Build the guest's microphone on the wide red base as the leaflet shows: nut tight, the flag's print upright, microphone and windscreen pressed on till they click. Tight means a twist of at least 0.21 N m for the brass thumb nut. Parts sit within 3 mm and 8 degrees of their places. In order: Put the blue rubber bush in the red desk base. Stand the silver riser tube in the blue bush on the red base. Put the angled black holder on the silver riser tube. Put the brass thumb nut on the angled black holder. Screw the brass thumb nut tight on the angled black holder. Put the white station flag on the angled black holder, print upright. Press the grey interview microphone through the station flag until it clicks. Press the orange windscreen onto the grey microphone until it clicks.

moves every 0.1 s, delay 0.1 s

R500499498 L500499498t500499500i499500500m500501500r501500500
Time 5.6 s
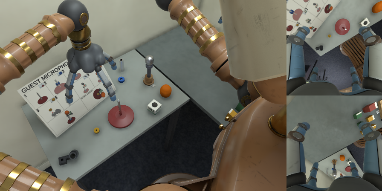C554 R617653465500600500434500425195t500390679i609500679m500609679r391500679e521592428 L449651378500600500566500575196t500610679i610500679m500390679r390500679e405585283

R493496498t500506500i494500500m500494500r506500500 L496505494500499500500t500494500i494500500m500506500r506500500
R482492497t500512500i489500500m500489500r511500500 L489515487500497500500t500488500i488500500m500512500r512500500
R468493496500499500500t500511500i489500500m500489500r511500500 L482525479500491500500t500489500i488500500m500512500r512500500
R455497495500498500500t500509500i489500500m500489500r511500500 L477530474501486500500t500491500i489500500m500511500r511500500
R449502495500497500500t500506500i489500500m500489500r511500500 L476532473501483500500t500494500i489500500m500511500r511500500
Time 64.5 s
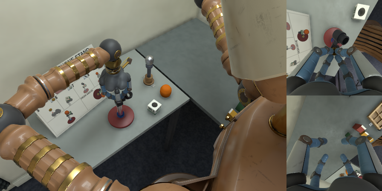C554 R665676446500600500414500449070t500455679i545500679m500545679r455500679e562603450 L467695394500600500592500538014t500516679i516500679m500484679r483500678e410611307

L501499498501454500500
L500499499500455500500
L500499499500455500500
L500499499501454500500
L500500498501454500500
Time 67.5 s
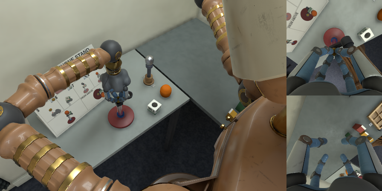C554 R665676446500600500414500449070t500455679i545500679m500545679r455500679e561603450 L467697394500600500578500563014t500517679i516499679m500483679r483500679e410610308

L500505499500547499500m501498501e498512499
L500505499500547500500e499509500
L500505499500547500500m501498502
L500505499500547500500i502501502
L500505499500547500500r499500500
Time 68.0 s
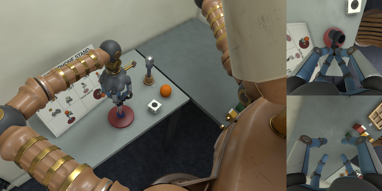C554 R665676446500600500414500449070t500455679i545500679m500545679r455500679e561603450 L467696394500600500596500470013t500517679i516500679m499484679r483500679e410613308

L500505498500547500500
L500505498500547500500
L500505498500547500500r500499500
L500505498500547500500i503500501m502496501
L500505498499547500500
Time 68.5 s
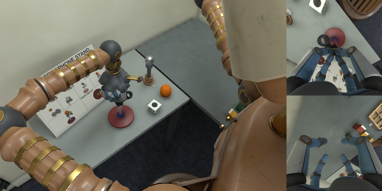C554 R665676446500600500414500449070t500455679i545500679m500545679r455500679e562603450 L467697394500600500537500407013t500516679i516500679m499484679r483501679e409614307

L500505498499547500500i504500501r500498500
L500505499500547500500t500501500m502496502
L500505499500543500500i504500502m502497502
L500505498500527500500r500498501
Lt500501501
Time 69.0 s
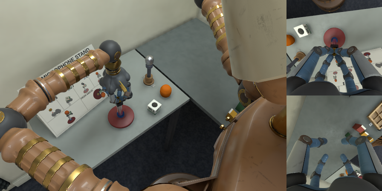C554 R665676446500600500414500449070t500455679i545500679m500545679r455500679e562603450 L467697394501600500471500404014t500517678i517500678m501483679r483500678e409615307

Lm501497502
hold
L501504498
L501500498i503500502r499498501
L501496498499498501500
L501496499500481500500i501500501m500498501
L500497499500463500500t500499499i498500499m499501499r500501499
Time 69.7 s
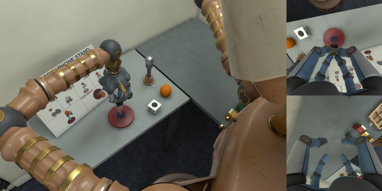C554 R664676446500600500414500449070t500455679i545500679m500545679r455500679e562603450 L467696394500600500483500401017t500517679i520500680m501481681r483498680e410614307

L500498498500456500500
L500499498500455500500m499502499e501501502
L500500498500454500500r500501500
L500500499500454500500
L501499499501455500500
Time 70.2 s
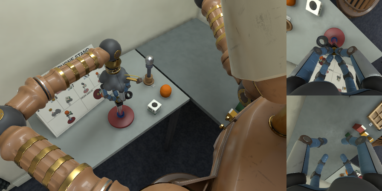C554 R664676446500600500414500449070t500455679i545500679m500545679r455500679e562603450 L467696394500600499565499424014t500516678i518500679m500483679r483500679e410612308

L501499498501455500500
L500499498500454500500
L500499499500454500500
L500499499500455500500
L500499498501455500500
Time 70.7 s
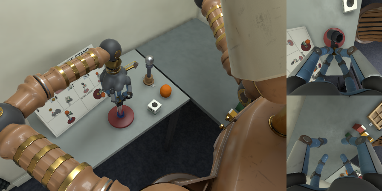C554 R665676446500600500414500449070t500455679i545500679m500545679r455500679e562603450 L467695394500600500600500503014t500516678i518500679m500483679r483500679e410610308

L500500498501454500500
L500500498500454500500e501501502
L500499499500454500500
L500499499500455500500
L500499498500455500500
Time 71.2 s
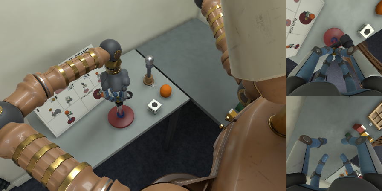C554 R665676446500600500414500449070t500455679i545500679m500545679r455500679e562603450 L467696394500600500553500585014t500516678i518500679m500483679r483500679e410608308

L500499498501454500500
L500499499501454500500
L500499498500455500500
L501500498500455500500
L501500499500454500500
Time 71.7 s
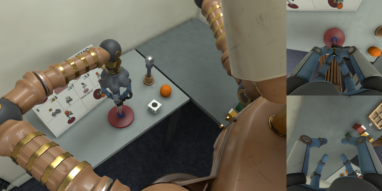C554 R665676446500600500414500449070t500455679i545500679m500545679r455500679e562603450 L467696394500600500476500597014t500516678i518500679m500483679r483500679e411604308

L500499499500454500500
L500498498500455500500
L500499498500455500500
L500500499500454500500
L500499499500454500500e502498503
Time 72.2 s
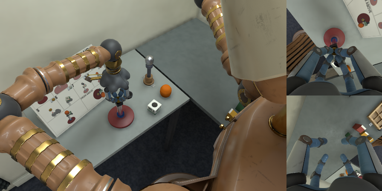C554 R665676446500600500414500449070t500455679i545500679m500545679r455500679e562603450 L467696394500600500409500542014t500516678i518500679m500483679r483500679e412600308

L500501498500465500500
L500507498500484500500
L500508499500507500500
L500505499500530500500
L499505498500543500500i499500499
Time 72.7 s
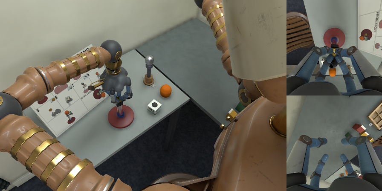C554 R665676446500600500414500449070t500455679i545500679m500545679r455500679e562603450 L467697394500600500405500531013t500516678i518500679m500484679r484502678e412601309

L499505498500547500500t500501501i498500499r499498501
L499505499500547500500
L499505499500547500500r499497501
L500505498501547500500
L500505498501547500500i497501499
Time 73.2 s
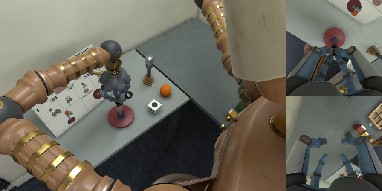C554 R665676446500600500414500449070t500455679i545500679m500545679r455500679e561603450 L467697394500600500473500596014t500516679i518500679m500483679r484501678e411605308

L500505499500547500500
L500505499500547501500r498497501
L500505499501547500500
L500505499501547500500i497501499r498497501
L500505498500547500500t500501501
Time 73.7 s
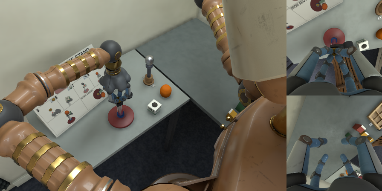C554 R665676446500600500414500449070t500455679i545500679m500545679r455500679e561603450 L467697394500600500551500586015t500517679i517499679m499483679r483501679e410607308

L500505498500547500500m501500500r499497501
L500505499500547500500
L500505498500547500500t500501500i498501499
L500505498500547500500m502500500
L500505498500547500500
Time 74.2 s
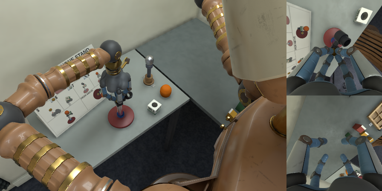C554 R665676446500600500414500449070t500455679i545500679m500545679r455500679e562603450 L467697394500600500599500514015t500517679i517500679m500483679r483500679e410609308

L500505499500547499500r498496501
L500505499500546499500m501501500
L500505498500546500500
L500505498501547500500t500500499
L500505498500547500500t500499499
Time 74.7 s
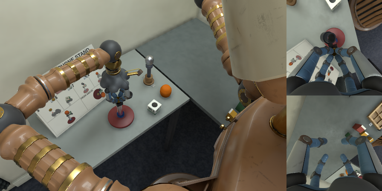C554 R665676446500600500414500449070t500455679i545500679m500545679r455500679e562603450 L467697394500600500567500426015t500518679i517501679m500483679r483500678e410611308

L500505498500547500500r499497502
L500505499500547500500t500499500i498500500
L500505499500547500500
L500505499500547500500
L500505499499544500500e500512502
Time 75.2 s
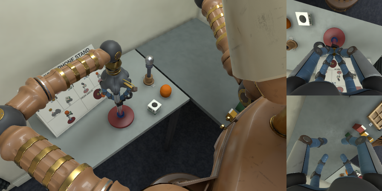C554 R665676446500600500414500449070t500455679i545500679m500545679r455500679e561603450 L467697394500600500493500400014t500517679i517501679m501483679r484500679e410613308

L500505499499527500500r497496501e500511502
L500505498500510500500e501504502
hold
hold
L500500499i499499499r498497501
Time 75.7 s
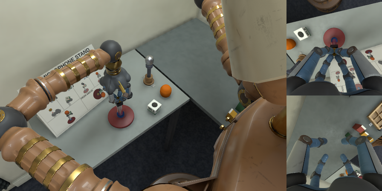C554 R665676446500600500414500449070t500455679i545500679m500545679r455500679e561603450 L467697394500600500470500405014t500517679i516501679m500483679r483500679e410614308

L500496499500497500500
L500496499500480500500r499500500
L500497498500463500500m499500500r501502499
L501498498500456500500i501500500r501503499
L500499498500455500500
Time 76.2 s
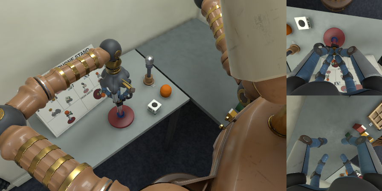C554 R665676446500600500414500449070t500455679i545500679m500545679r455500679e562603450 L467696394500600499517499401014t500517679i516500678m500484679r482499679e410612308

L500499498501454500500i501500501r501501500
L500499499501454500500
L500499499500455500500
L500499499500455500500
L500500498501454500500
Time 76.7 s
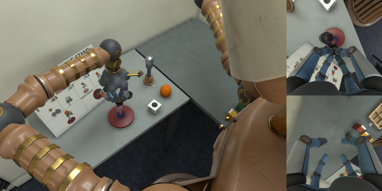C554 R665676446500600500414500449070t500455679i545500679m500545679r455500679e562603450 L467696394500600500587500451014t500517679i517500679m500484679r483500679e410609308

L500500498501454500500
L500499498500454499500
L501499499500454499500
L500499499500455500500e501500502
L500499498500455500500
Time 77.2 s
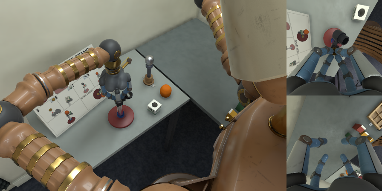C554 R665676446500600500414500449070t500455679i545500679m500545679r455500679e562603450 L467696394500600500593500538014t500517679i517500679m500484679r483500679e410607308

L500500498500454500500
L500499498500454501500
L500499499500455501500
L501500499501455500500
L500499499501454500500
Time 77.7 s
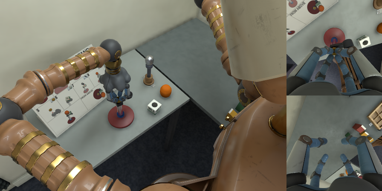C554 R665676446500600500414500449070t500455679i545500679m500545679r455500679e562603450 L467696394500600500529500596014t500517679i517500679m500484679r483500679e411604308

L500499498500454500500
L500499498500455500500
L500499498500455500500
L500499499500454500500
L500499499500454500500
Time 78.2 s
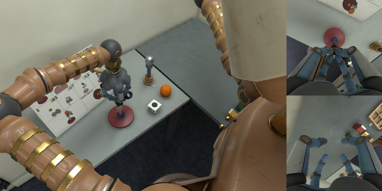C554 R665676446500600500414500449070t500455679i545500679m500545679r455500679e562603450 L467696394500600500443500582014t500517679i517500679m500484679r483500679e412600308

L500499498500455500500
L500500498501455500500
L500499499501454500500e502496502
L501501499500465500500
L501507498500484500500
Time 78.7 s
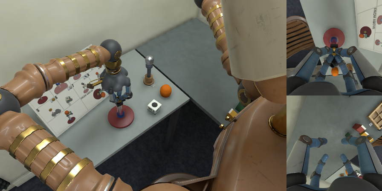C554 R665676446500600500414500449070t500455679i545500679m500545679r455500679e562603450 L467696394499600500401499514014t500517679i517500679m500484679r483500679e414596309

L500508498500507500500
L499507499500530500500
L499507499500543500500m502498501
L499507499500547500500i502501501
L499506499500547500500m504497501
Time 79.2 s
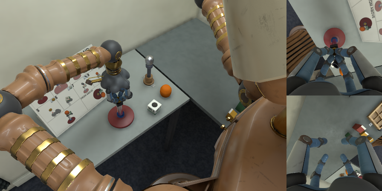C554 R665676446500600500414500449070t500455679i545500679m500545679r455500679e561603450 L467697394500600499422500562013t500517679i515499678m497485678r483500679e413599309

L500506499501547500500m504497502
L500506499501547500500i502501502m504497502
L499506499501547500500i502502502m504497502
L499506499501547500500
L500506499500547500500i503502502m505497502
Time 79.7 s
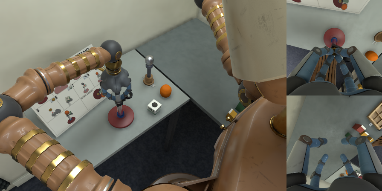C554 R665676446500600500414500449070t500455679i545500679m500545679r455500679e561603450 L467697394499600500499500600014t500517679i516499678m499484678r483500679e412603308

L500506499500547499500
L500506499501547499500
L499507498501547499500m504497502
L499507498500547500500i504502503m504497503
L500506499500547500500
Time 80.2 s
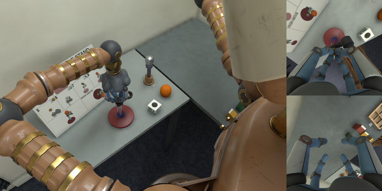C554 R665676446500600500414500449070t500455679i545500679m500545679r455500679e561603450 L467697394499600500577500563013t500517679i515501678m500485678r483500679e411606308

L501506499500547499500
L500507499500547499500i505501503m504495503
L500507499500547499500
L500507498500547499500i506500503
L500507498500547499500
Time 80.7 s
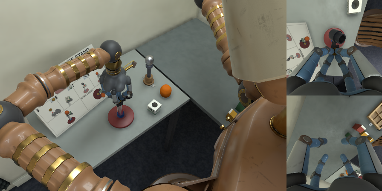C554 R665676446500600500414500449070t500455679i545500679m500545679r455500679e561603450 L467697394500600501598500479012t500517679i515501678m500485678r483500679e410608308

L501507498499547499500i507500503m504494503
L501507498499547500500
L501507499499547500500m504493503
L501507498499547500500
L501507498499547500500i508499504m505492504
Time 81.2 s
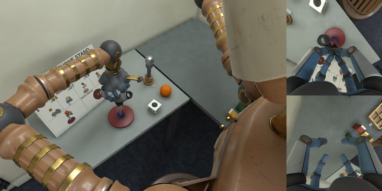C554 R665676446500600500414500449070t500455679i545500679m500545679r455500679e562603450 L467697394500600500545501411012t500517679i515501678m500485678r483500679e410610308

L500507498499547500500
L500507498499547500500m505491504
L500507498499544500500i508499504
L500507498499527500500m504491504
Li508499504m504491504
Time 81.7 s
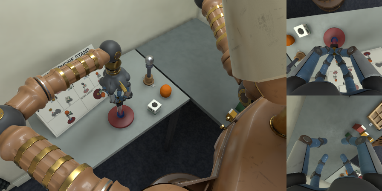C554 R665676446500600500414500449070t500455679i545500679m500545679r455500679e562603450 L467697394500600500471500404013t500517679i516500678m501484678r483500679e410612308

L501507498i508499504m503491504
Lm503490504
L501506498
L501502498
L501498498500498500500i508499504
L502497498500482500500m500495502
L501498498500464500500i504499502m497505498
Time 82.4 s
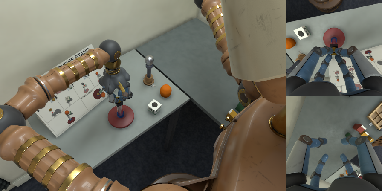C554 R664676446500600500414500449070t500455679i545500679m500545679r455500679e562603450 L467696394500600500476500403022t500517679i521499681m504476682r483500679e410611308

L501498498500456500500i496500498m497507497
L500499499500454500500i494501497e501501502
L500500499500454500500i494501497
L500500498500454500500m499502499
L500499498500455500500
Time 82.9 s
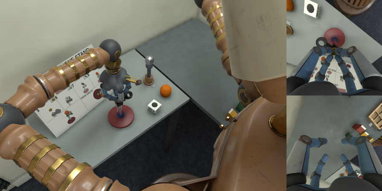C554 R665676446500600500414500449070t500455679i545500679m500545679r455500679e562603450 L467696394501600500558499419015t500517679i518500679m501482679r483500679e410610308

L500499498500455500500
L500499498500454500500
L500500499500454500500
L500500499501454500500
L500499499501455500500
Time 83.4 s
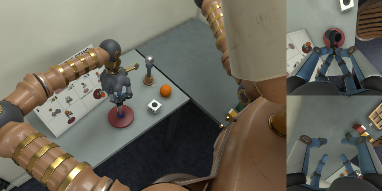C554 R665676446500600500414500449070t500455679i545500679m500545679r455500679e562603450 L467696394501600500600499494014t500517679i517500679m500483679r483500679e411607308

L500499498500455500500
L500499498500454500500
L500499499500454500500
L500499498500455500500
L500499498500455500500
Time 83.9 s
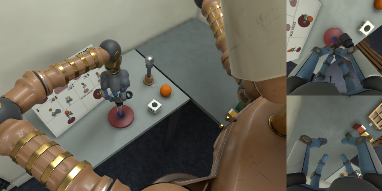C554 R665676446500600500414500449070t500455679i545500679m500545679r455500679e562603450 L467696394500600500560500580014t500517679i517500679m500483679r483500679e411603308

L501500498500454500500
L500500499500454500500
L500499499500455500500e502498503
L500499498500455500500
L500499498500454500500
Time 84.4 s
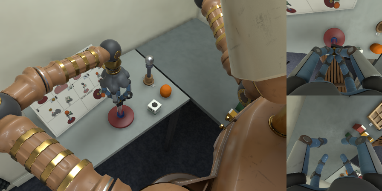C554 R665676446500600500414500449070t500455679i545500679m500545679r455500679e562603450 L467696394500600500485500599014t500517679i517500679m500483679r483500679e412600308

L500499499500454500500
L501499499500454501500
L500499498500455501500
L500499498501455500500
L500500499501454500500
